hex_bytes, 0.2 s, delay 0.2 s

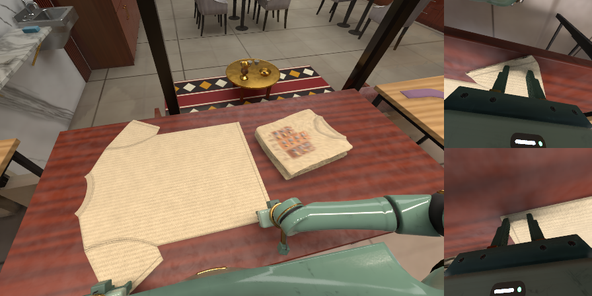R 158 659 219, -7 94 33, -98 0 -21, 36. L -289 659 12, -7 94 34, -98 0 -21, 36. Base. Head -10 52. Camera 676, 0 79 62, 100 0 0

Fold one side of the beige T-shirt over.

80181D7FF800800800CAC8077FD7FC800816800C36800800800800800
